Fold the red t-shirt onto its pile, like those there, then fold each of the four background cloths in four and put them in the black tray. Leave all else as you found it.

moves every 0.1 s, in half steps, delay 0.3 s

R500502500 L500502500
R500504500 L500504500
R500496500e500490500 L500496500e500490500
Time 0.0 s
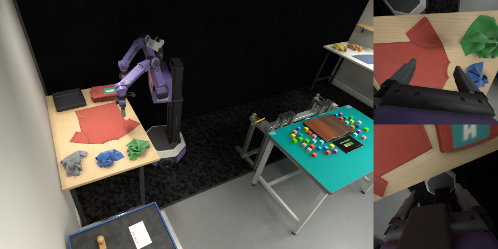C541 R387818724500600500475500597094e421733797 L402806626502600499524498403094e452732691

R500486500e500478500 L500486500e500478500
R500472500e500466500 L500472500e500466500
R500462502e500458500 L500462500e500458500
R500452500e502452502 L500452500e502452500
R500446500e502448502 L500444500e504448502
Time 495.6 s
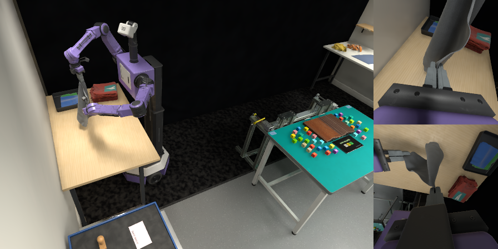C541 R328761643507599509415501553002e353686715 L337800610451560563579501561006e443746562

R457530510494460502500 L482478469477506483500
R457532510494458502500 L481478471477506483500
R455534512492458502500 L481478471479506483500
R455536512492458500500 L481478473479508483500e455454524
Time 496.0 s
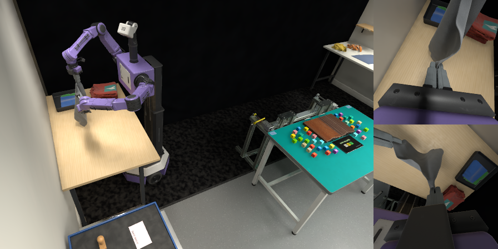C541 R321764645503600507405501531002e346688718 L333794603461575554582501558006e436737564

R455538512490460500500 L481476475479508485500e453452528
R455538510490460500500 L481476477477508485500e454456530
R455538510490460500500 L483476479477508487500e456460530
R455540512488458497500 L485476481479508487500e458466530
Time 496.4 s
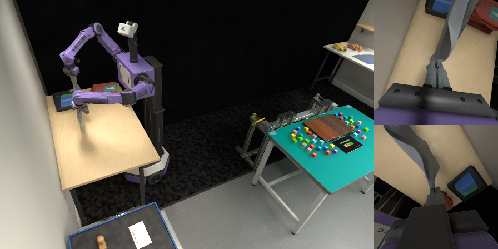C541 R313770648502600502400502506002e339691722 L330789599472584545584499554006e428729568

R455542514488458497500 L485476483479510487500
R455544514486460497500 L487476485481510487500
R459540512486462499500 L487480487481508489500
R466538508488466499500 L491482490484508491500
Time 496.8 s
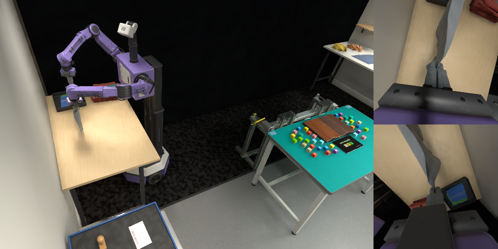C541 R305776650504600496402503480002e330697728 L327784595481592535587500550006e421723573

R474532507490472500500 L494486494486506493500
R480524505492480500500 L498490494490506494500
R486516503496488500500
hold
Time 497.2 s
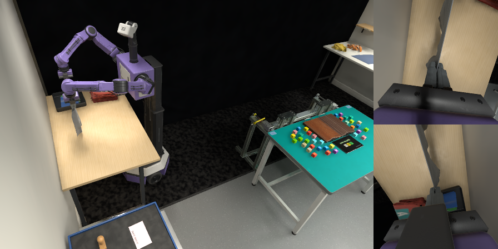C541 R298782652506599490408501460002e324703732 L324779594488596526589499545006e415719578

hold
hold
R500506502
hold
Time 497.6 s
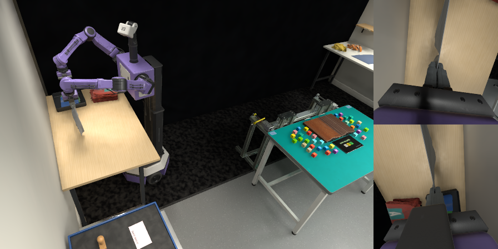C541 R297783652507599488411501455002e322705733 L324778594490597524590499544006e414718580

L500506498
hold
hold
hold
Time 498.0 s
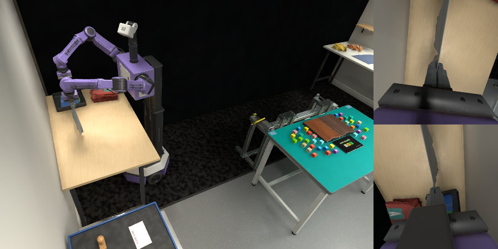C541 R297783652507599488411501455002e322705734 L324778594490597524590499544006e414718580

hold
hold
hold
hold
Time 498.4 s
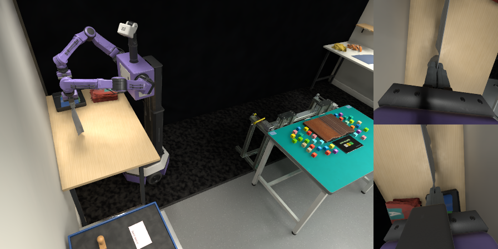C541 R297783652507599488411501455002e322705734 L324778594490597524590499544006e414718580

hold
hold
hold
hold
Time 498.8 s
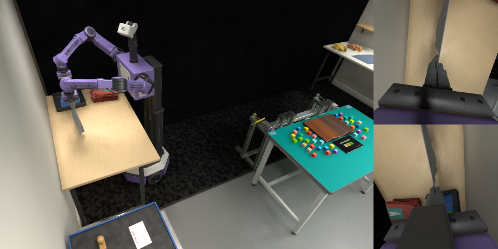C541 R297783652507599488411501455002e322705734 L324778594490597524590499544006e414718580

hold
hold
hold
hold
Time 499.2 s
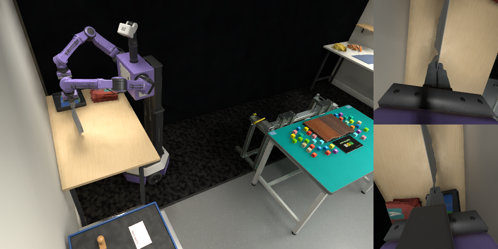C541 R297783652507599488411501455002e322705734 L324778594490597524590499544006e414718580

hold
hold
hold
hold
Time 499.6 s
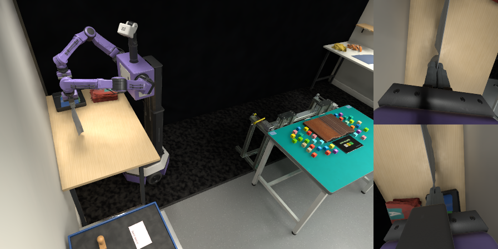C541 R297783652507599488411501455002e322705734 L324778594490597524590499544006e414718580

hold
hold
R508510508 L510512500
R517516513 L520520505
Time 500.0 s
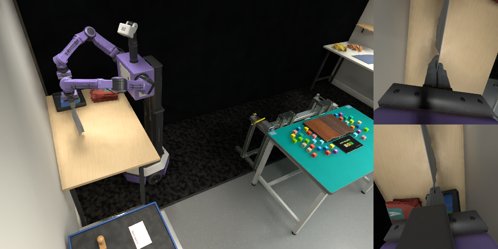C541 R297783652507599488411501455002e322705734 L324778594490597524590499544006e414718580

R527526521502500498500 L534528510500500498500
R537532528 L545534514502500496500
R544536534504500496500 L555540519
R552540539504502494500e501500530 L561544521504500494500
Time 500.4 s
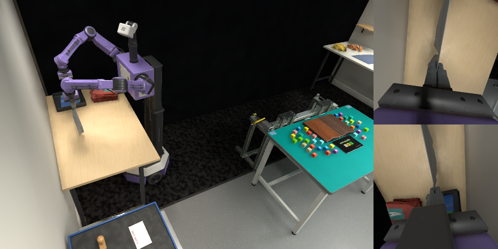C541 R299785654507599488411501455002e322704735 L327780595490597523590498544006e416718578

R558542541506502492500e501500530 L565544525504500494500
R560542543506500492500e501500528 L567542527504500492500
R562540545508500492500e505498524 L569540529504498490500
R566538545508500490500 L571536530506498490500
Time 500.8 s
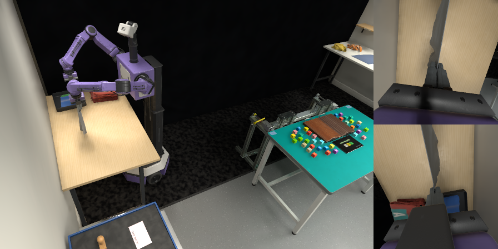C541 R308790659510599489411504455002e323704740 L336786599493597525590495544006e422718575

R568538545508500490500 L573536530507500488500
R566538545509500488500 L573536530507500488500
R564542545511500489500 L571540528507500486500
R560544545511500489500 L567542527509500486500
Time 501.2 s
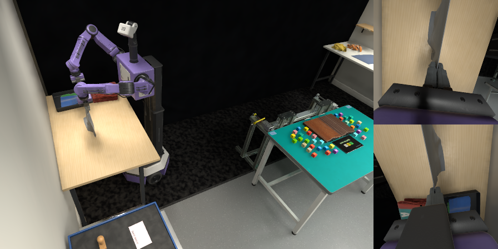C541 R320796665516598491411510455002e323704744 L348792605498596528589489544006e428719572

R558548543511500489500 L565548527509500486500
R556552543511500489500 L563552527509500488500
R554558541511500489500 L561556525507498488500
R550560539511500489500e482518491 L559560523507498486500
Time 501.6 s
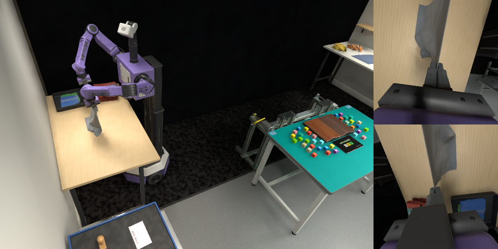C541 R332802672523597495412518455002e323704746 L359798611505595532588481543006e432721570

R548564536511500487500 L555564523507498486500
R546566534511500487500 L551566523509500486500
R544568534511500487500 L551566523509500486500
R542566534513500487500 L551564523509500484500
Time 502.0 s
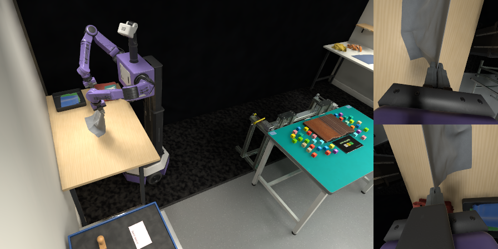C541 R342810677530595499414527456002e321707744 L369808616512593535586473542006e433725568

R538562534513500487500 L547564518509500484500
R534558532511500489500 L541560516507500486500
R527550527508500490500 L532550510506500490500e490518498
R519540521508500492500 L524540505504498492500
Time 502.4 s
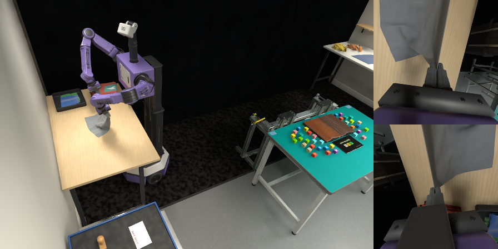C541 R350820681539592504417537458002e317712740 L377818620521590539584463541006e431730567

R509528516 L516526501
hold
hold
hold
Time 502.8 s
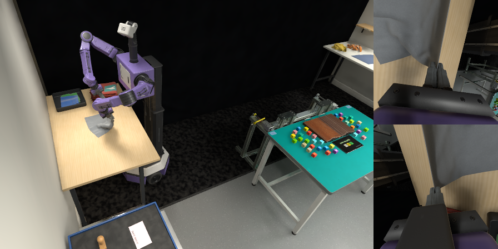C541 R354827684544590506419542459002e314716737 L381825622525587542581458540006e429733566

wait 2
R508500508 L512498499502500498500
R520492509504498498500 L524490503502500496500
R536486510506498496500 L538484508504500494500
R548486510506500494500 L545486512504500494500
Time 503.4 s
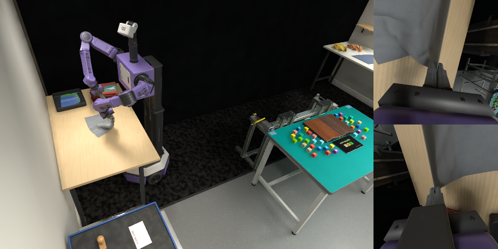C541 R354827684544590506419543459002e314716736 L381825622525587542581458540006e429733566

R555496515508500494500 L553494515504500492500
R557506517508500492500 L557502517504500490500
R551514517506500492500e495510482 L551512515504500490500
R541516514504500492500 L541518512504500492500
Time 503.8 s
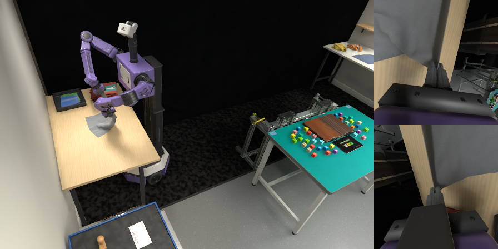C541 R361824685546588508420545460002e315714735 L387822624528586544580455539006e434731565

R523514511 L526516507
R512510509
L506506500
hold
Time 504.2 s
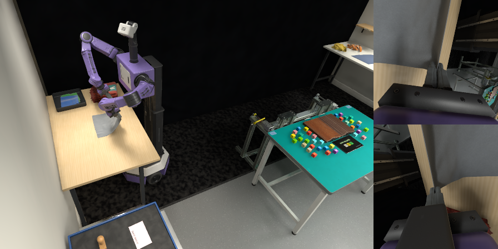C541 R369825687550586510422549461002e314716732 L395823627532583545578450538006e436733565

hold
hold
R490510498 L492508494
R481516489 L481512487
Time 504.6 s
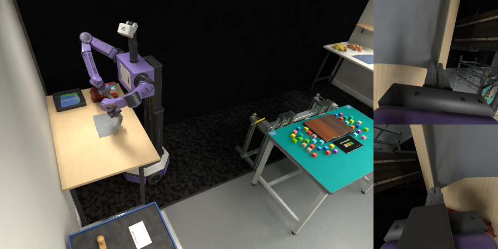C541 R370825687550586510423550461002e314716732 L396824627532583545578449537006e437733565

R469522480504500498500 L469518478502498498500
R461526476 L459522472
R453534470504500496500 L452530468502500496500
R448542467504500496500 L446538465502500496500
R446550465504500494500 L446546463504500494500
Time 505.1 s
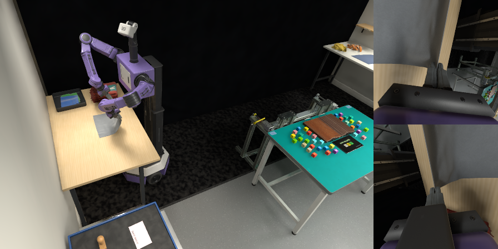C541 R367827685551585511423551461002e313719730 L393825624533583546577449538006e434734565

R444554465504502494500 L448554463504498494500
R446558467506502494500 L448558465504498494500
R445558469506500494500 L448558467504500494500
R445558469506500492500 L446556467504500492500
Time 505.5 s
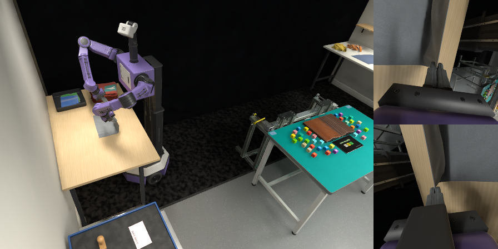C541 R358833679554584512425554462002e310727726 L384831619535581547576446536006e425738566

R443558469504500492500 L446556467504500492500
R443556469504500494500 L443556469504498494500
R445552471504500494500 L445554471504498494500
R451548474 L449550471
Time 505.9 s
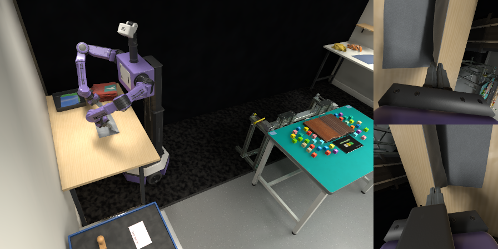C541 R349842673557581515427558464002e308737720 L374840613539578549573441535006e414746570

R457544478504502496500e501554480 L455544474502500496500
R465538482502502496500e501548484 L463536478
R471532487 L471530485502500498500
R482522491502500498500 L482520491
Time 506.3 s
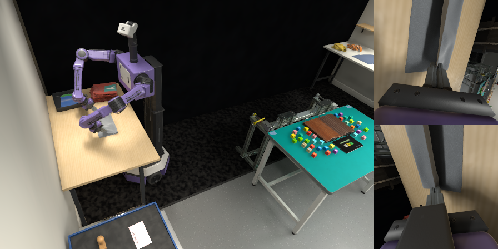C541 R339850668560578516430562465002e308746715 L364848608542575551570438534006e406755575

R492514498502500500500
L500508496
hold
hold
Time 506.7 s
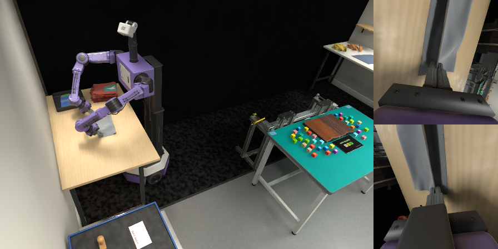C541 R335854666562577516431563465002e308751713 L359852606543574552570436533006e402758578

hold
hold
hold
hold
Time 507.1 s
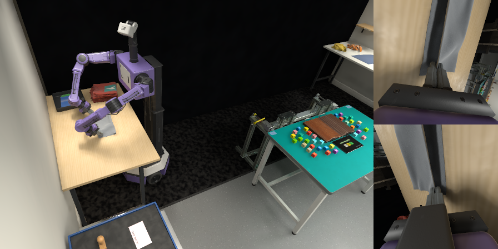C541 R335854666562577516431563465002e308751713 L360852606543574552570437533006e402758578

R500506500 L496508498
R498506500 L492510496
R496508498 L488512493
R496508498 L488512491
hold
L496508496
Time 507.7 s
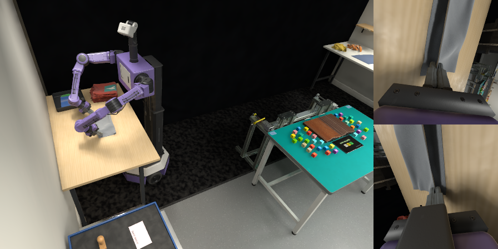C541 R335854665562577516431563465002e308752713 L359852605543574552570436533006e401759579

hold
hold
hold
R500504500502500500515 L502506498500500500514
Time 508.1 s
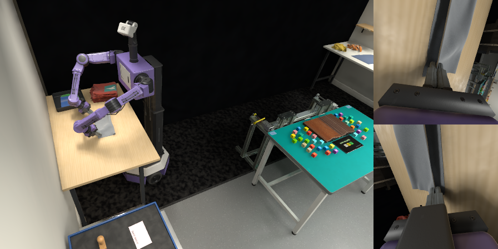C541 R334854665562577517431563465002e309752713 L357853604543574552570437533006e400760580

R500504500502500500514 L502506498500500500510
hold
R500506500
R500506500
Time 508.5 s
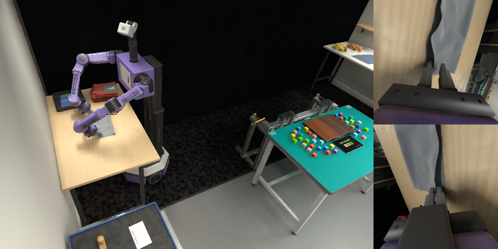C541 R334854665562577517431563466016e309752713 L357852604543574552570437533016e400760580

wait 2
R488492495496500506500 L488490491498500506500
R477478489491500514500 L479474483493500512500
R471466489489500519500 L475464479489500519500
R474462491487500523500 L479462481487500523500
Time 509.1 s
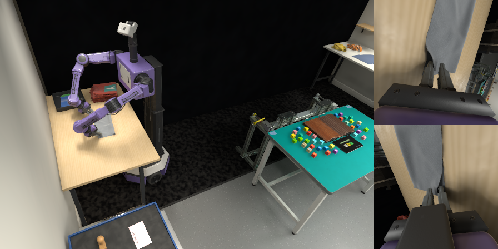C541 R334854665561577517430563465016e309751713 L357852604542575551570437533016e401760580

R480460495487500525500 L485460485485500527500
R486460497485500527500 L491460490485500527500
R492472498489500519500 L494472496489500519500
hold
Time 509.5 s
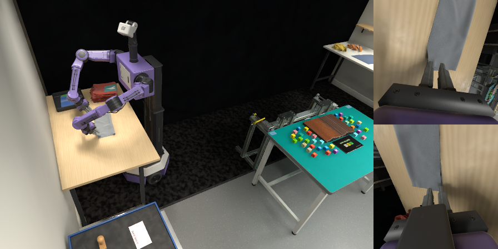C541 R329847663550586511423550461016e308741717 L353844600532583546578450538016e405751575

hold
hold
hold
R502506500
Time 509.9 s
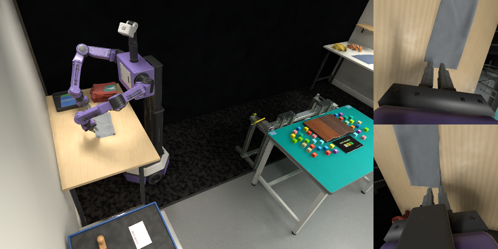C541 R328843663542590506418541459016e309735719 L352840600524588541582459540016e409746573

Re493520520
Re486540535 Le498496502
Re482558549
Re484562549
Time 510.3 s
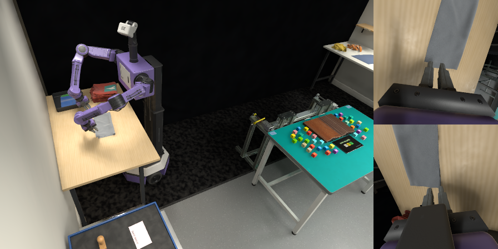C541 R328843663543590506419541459016e308736720 L352840600524588542582458540016e409747573

Re488564543
R500506500500500502540e492560540 L502506498
R502502498500504504540e497538528 L502502494500500502500
R504498494500510506540e497516516 L502498490498502504500
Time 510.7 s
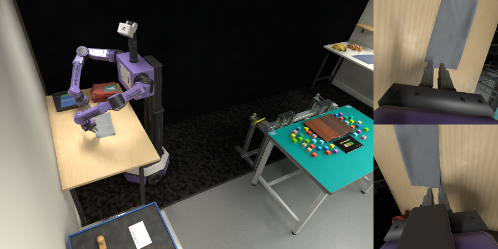C541 R328843663543590507419542459016e306746728 L352840600525588542582458540016e409746573

R509494488502516510539 L503490484496506506500
R513490485501522514500 L503486480492508508500
R517488481501528516500 L503482476492512510500
R519484479501532518500 L503478472490514509500
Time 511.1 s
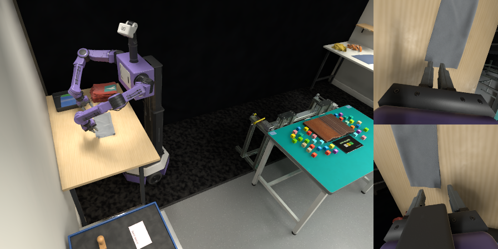C541 R328842662540592505415539463087e305750732 L352838599523588540583460539016e410744572

R521486479501534518500 L503474470489514511500
R521488479501536518500 L506472468489516511500
R521492479501536516500 L506470468491518512500
R523494479499536516500e507470482 L508470468492518510500
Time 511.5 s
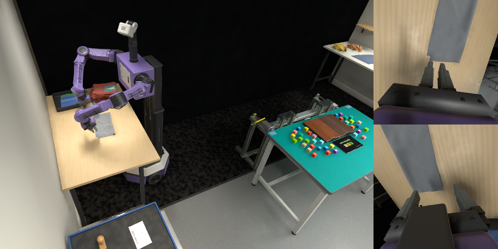C541 R331839658530595499407530480088e305744731 L353834594521592533588468535016e413740571

R523496481499538514500 L507468470492520510500
R523496481499538512500 L510466468490520509500
R523496481502538508500 L511462471492522510500
R525498481502536506500 L513464471492522510500
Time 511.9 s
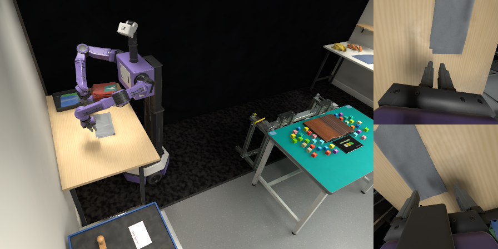C541 R335837654520598494402520502088e307738727 L354827589517595526593476526016e418735570

R525500481502536506500 L515464471494522510500
R525504483502536504500e514478467 L516464469494524510500
R527506483504538502500e514482465 L515460471494524510500
R527508481504538502500e516484461 L515458471492526510500
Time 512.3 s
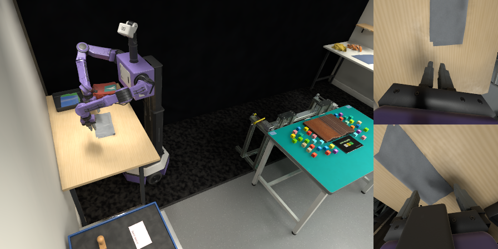C541 R339836650513599491404515524088e309733722 L356820584514597519597483515016e424729569

R529510481504538502500e518484457 L515456473494526508500
R531512482506538502500e522484451 L517456471494528508500
R531512484506538502500e524482451 L517454471494528508500
R531514484506538504500e527484449 L519454471494530508500
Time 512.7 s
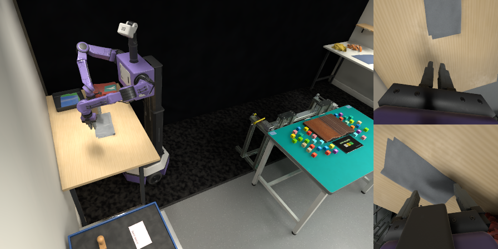C541 R343836646509599491412513546088e311729715 L358811579510599513599490500016e431725569

R533516486506538504500 L519450471494530508500
R535518486508538504500 L519448471494530506500
R535520486508538504500 L519446471494532506500
R533520486508538504500 L517446471494532506500
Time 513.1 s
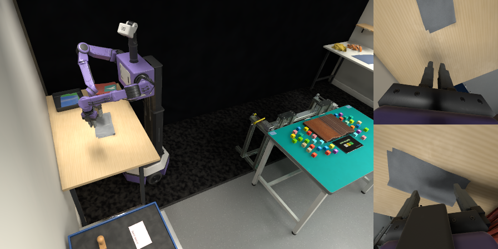C541 R348838643505600493425509566088e316727706 L361802574507599508598494482016e438721569

R531522488506536504500 L517450473494532506500
R529520489506532502500 L517456477494528504500
R522520491506526502500e524504469 L515464483496524504500
R518516493504520502500e517506477 L511472487496518502500
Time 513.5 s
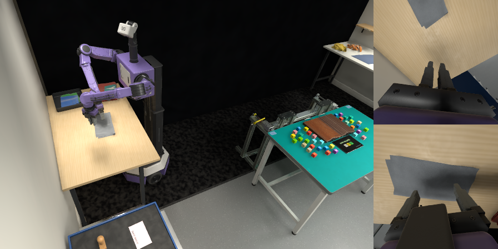C541 R353841640502600497443503582088e323725696 L364791569504600503593498464016e446717569

R512514497502512502500 L506486490
L502496496500506500500
L500504498500502500500
hold
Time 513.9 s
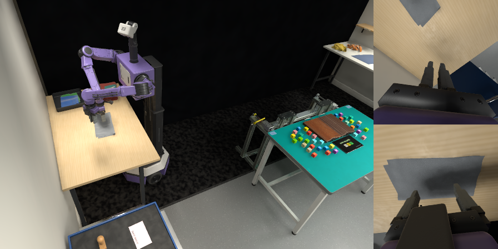C541 R357843638500600500454500589088e326725691 L366785566502600500588498453016e450716570

hold
R500528500500504500500
R500552500500508500500
R498570500500510500500
R498574500500512500500e505544474
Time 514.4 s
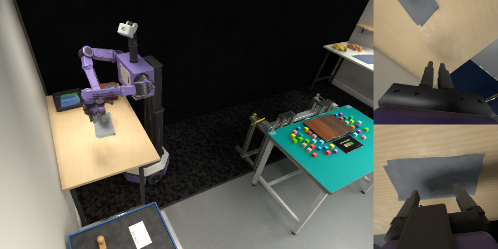C541 R357843638500600500455500589088e327726690 L366784566502600500588498452016e450716570

R498572500500512500500
R500566500500510500500
R500546500500506500500
hold
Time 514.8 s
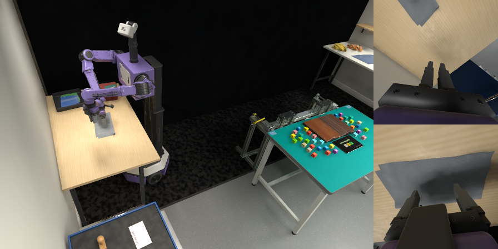C541 R356854638500600500461500592088e328733685 L366784566502600500588498452016e450716570

hold
hold
L498506500
R500510500500500500497
